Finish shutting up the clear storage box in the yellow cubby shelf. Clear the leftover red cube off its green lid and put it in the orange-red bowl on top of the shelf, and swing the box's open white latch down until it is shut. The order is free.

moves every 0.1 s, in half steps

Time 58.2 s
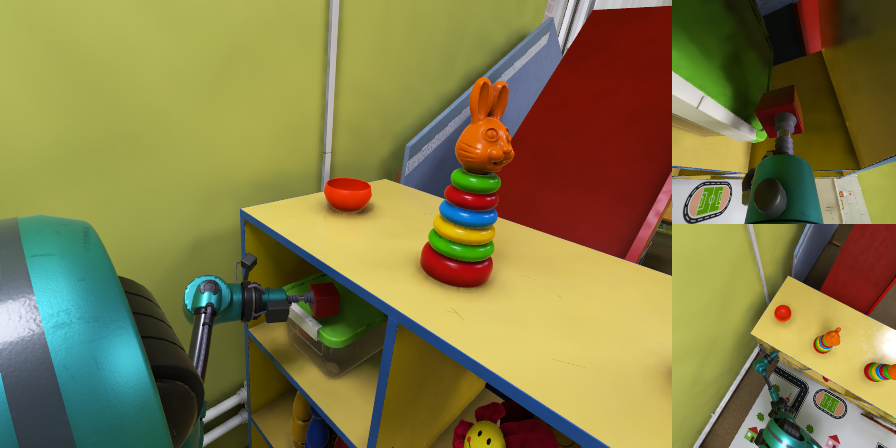C524 R495595384593514535516401497000e462615300

R439474482494502521500
R426468480492502528500
R422462479493502530500
R426454478494502527500
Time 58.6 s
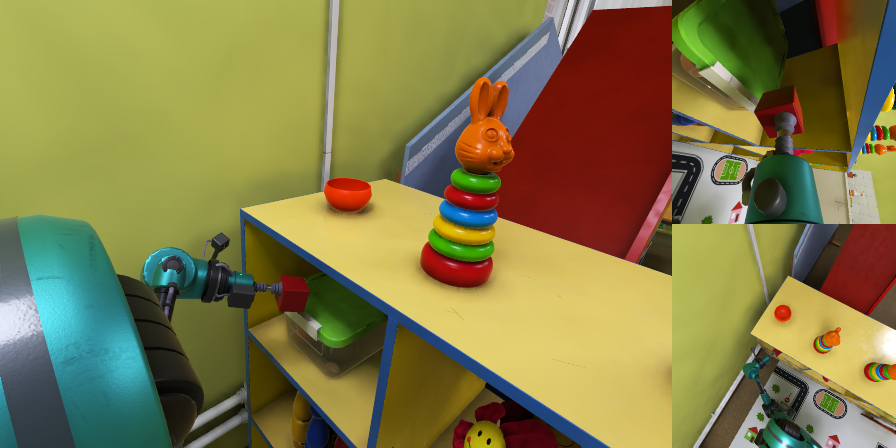C524 R480589380588533533534406501000e448611303

R434438479495500523500
R445424480496500520500
R461410483497500516500
R478400490498498513500e456448558
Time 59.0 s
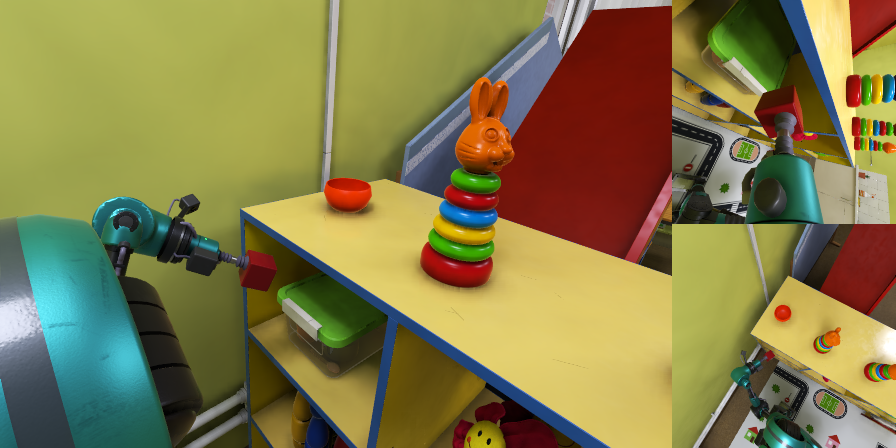C524 R468572375582547532549413504000e434602309

R499398509499494511500e465442568
R518402530501488508500e458428566
R539420550500480506500e475432567
R554440564499474504500
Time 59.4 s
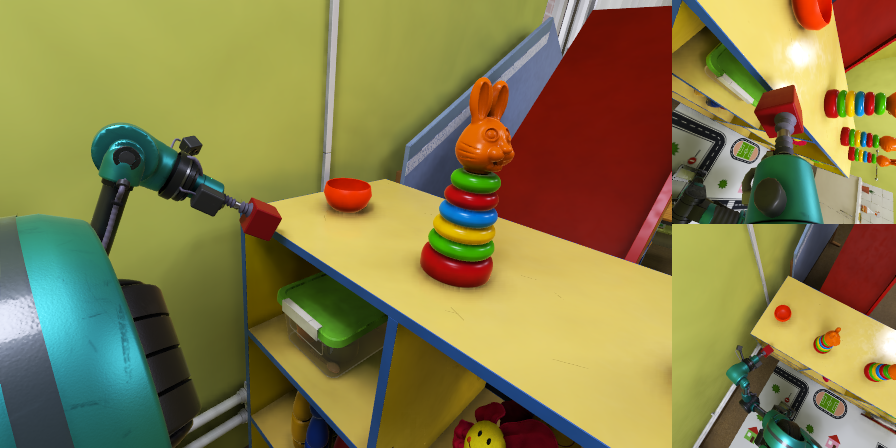C524 R471551381575554539554417510000e426588325

R565456572501474502500
R569466577500472500500
R569470579500472500500
R569470579501472502500
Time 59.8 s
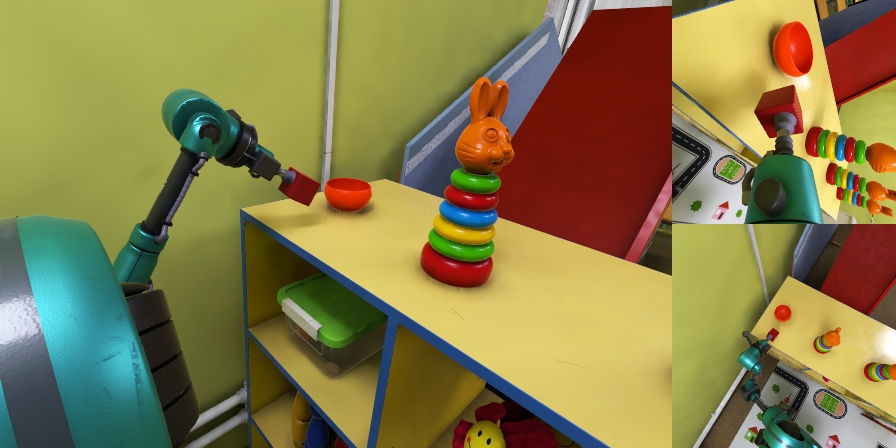C524 R486543398565555552552418522000e434578340

R568472575501472502500
R564474570501474502500
R549482554500480500500
R532488534500486500500
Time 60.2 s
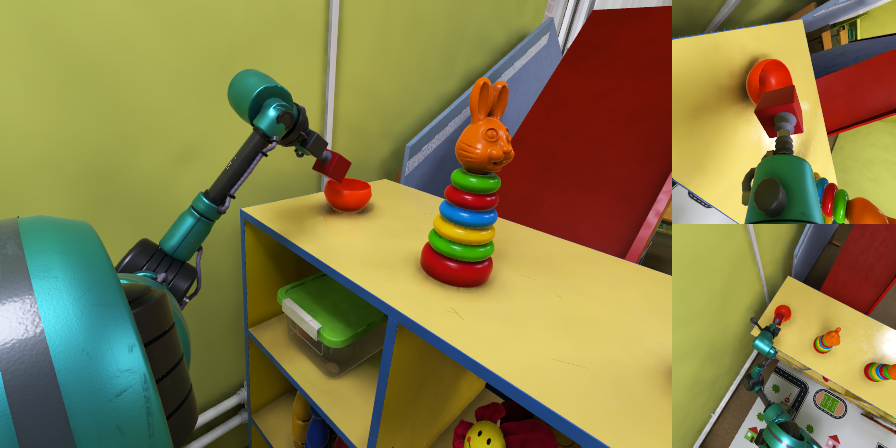C524 R499537412554556563549418531000e444568350

R516494518
R507498508
hold
hold
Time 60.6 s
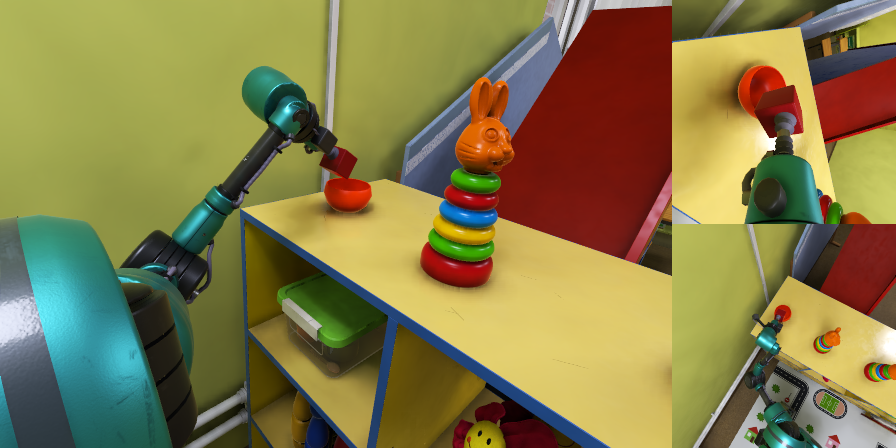C524 R501536415552556564548418533000e446567352

hold
R508508512500498500500
R518518524500496500500
R527528533497496499500
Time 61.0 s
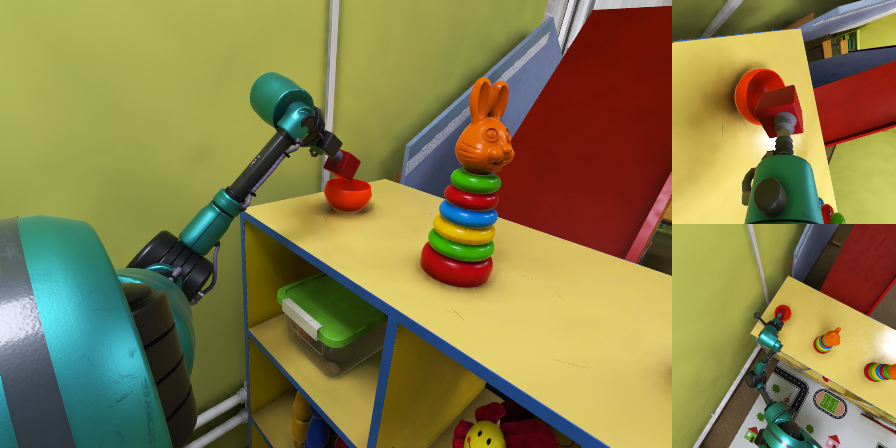C524 R504539418551556565547418534000e448567352

R529536537497496499500
R521544527
R513548515500498500500
R506542506
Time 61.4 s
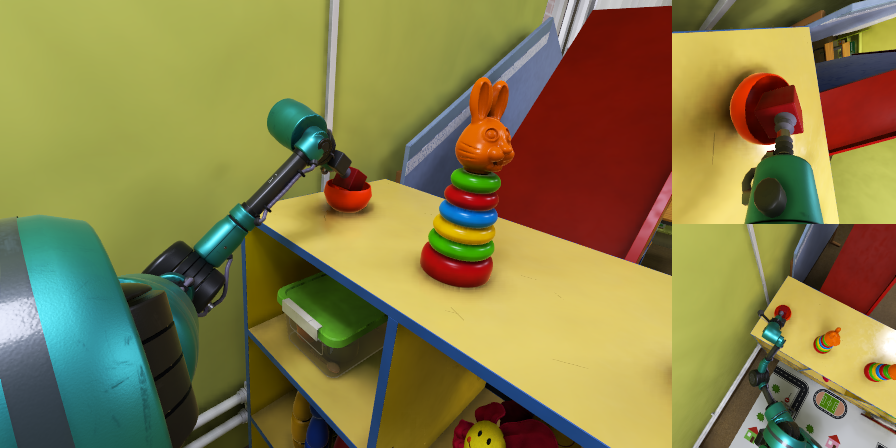C524 R508548423550557566546418535000e452570352

R501534504
R500526500
R500520500500500500530
hold
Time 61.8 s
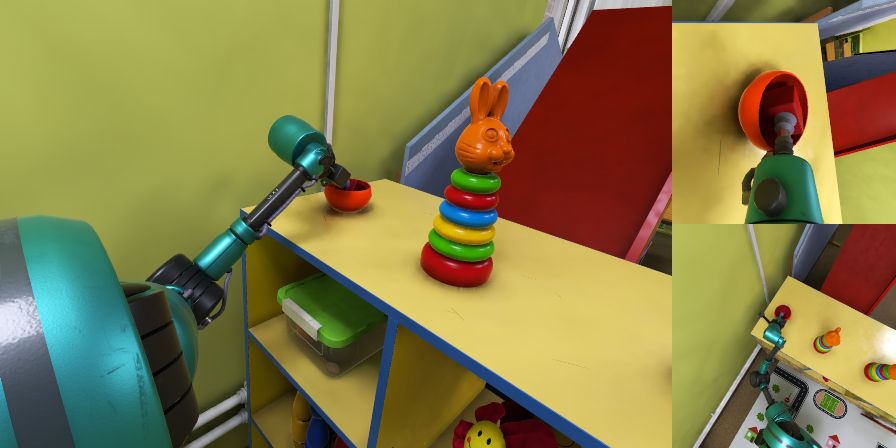C524 R508553424550556566546418535000e452574350

hold
hold
hold
R500500500
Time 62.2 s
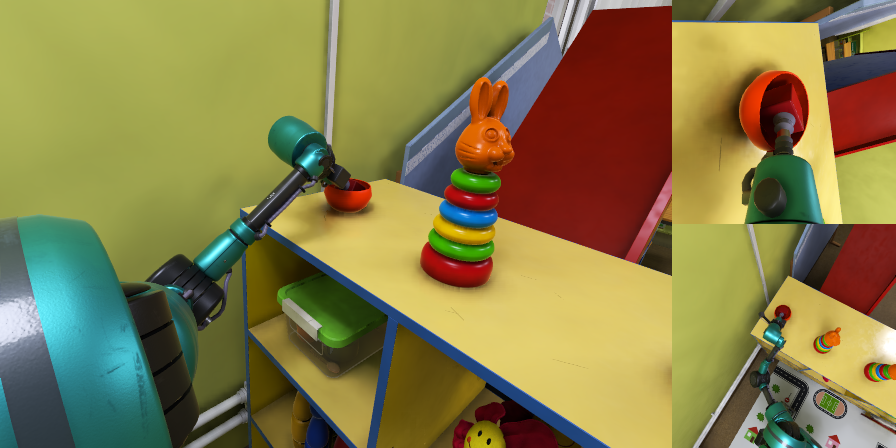C524 R508553424550557566546418535040e452575350

hold
hold
R493488492
R486474483
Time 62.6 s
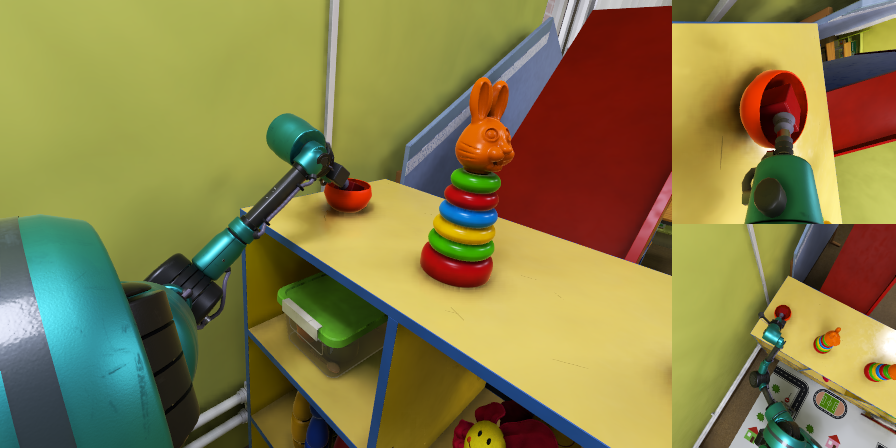C524 R507552422550557565546419535040e451574350

R483468478498500501500
R482466476
R478460469
R471452463
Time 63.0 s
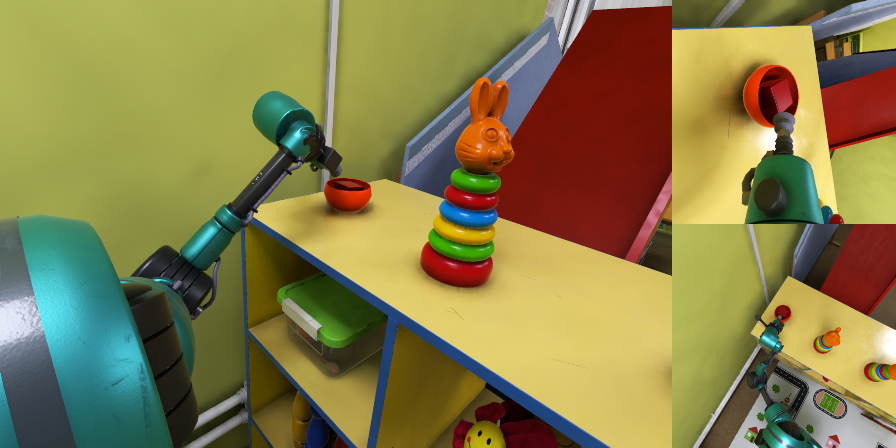C524 R502543416550557565546419536040e448572350

R464442455
R461438450
R468450460
R481468473
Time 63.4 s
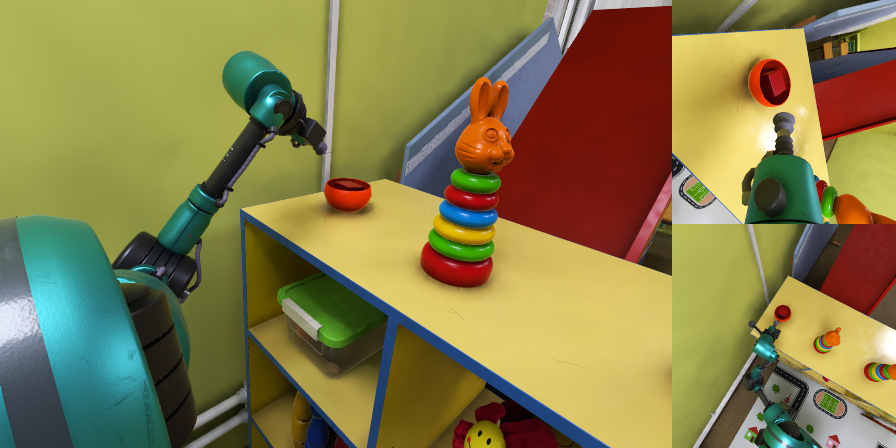C524 R495532407550557565546419536040e443567350

R489484487
hold
hold
hold
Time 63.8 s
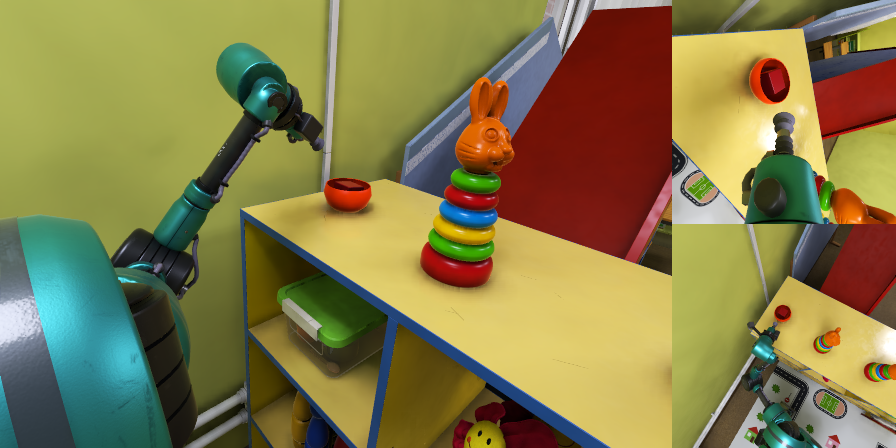C524 R494530406550557565546419536040e442566350

hold
hold
hold
hold
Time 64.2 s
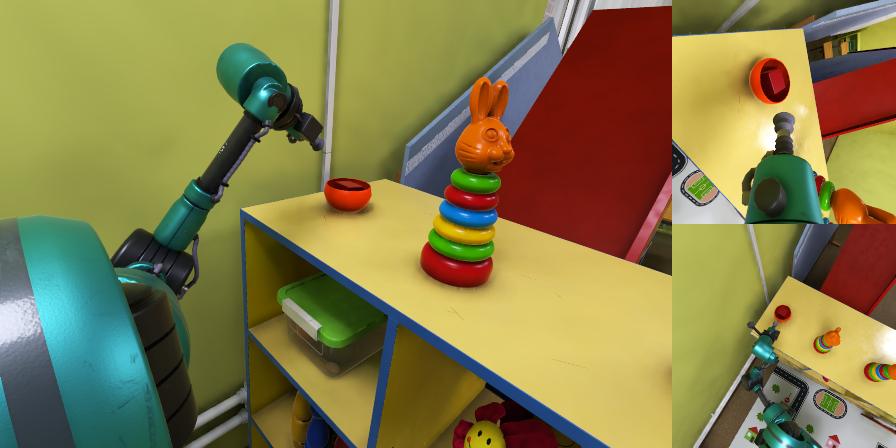C524 R494530406550557565546419536040e442566350

hold
hold
hold
hold
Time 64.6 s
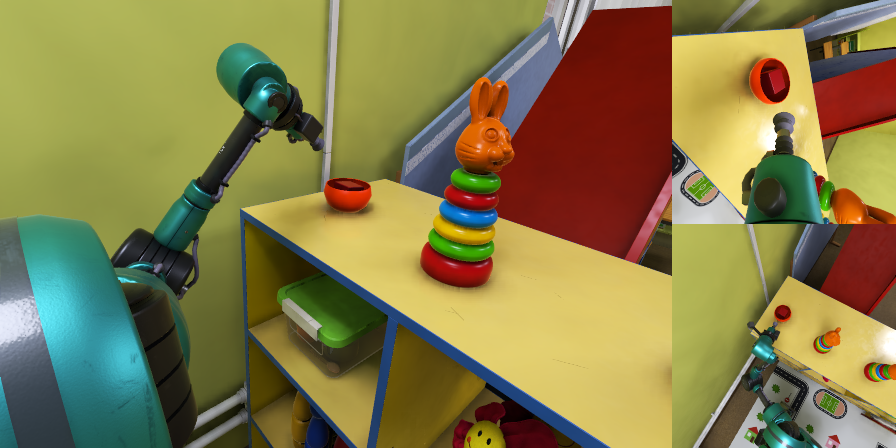C524 R494530406550557565546419536040e442566350

done
